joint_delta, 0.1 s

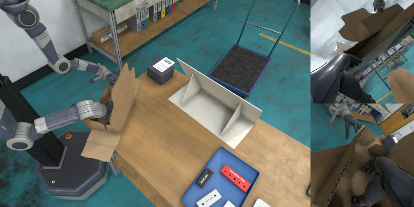R joints -7 8 -8 96 29 -77 -62, 430 -28 868, 16 -3 -99, 28 96 1, 69, tips 14 4 124, 20 87 125, 4 89 125, -13 90 121, -27 92 108. L joints 46 12 3 33 90 -94 -139, 422 241 763, 63 -54 -55, -36 42 -83, 96, tips 15 12 123, 21 -106 124, 4 -107 125, -12 -107 121, -27 -102 103. Torso joints 660. Base. Camera 667 -589 1708, -2 61 -79, 100 3 0

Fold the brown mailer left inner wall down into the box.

R503495503489508509488499t501502500i500502500m500500500r500500500l500500500 L497489497540494500529499t500499501i500500500r499500501 B500500500
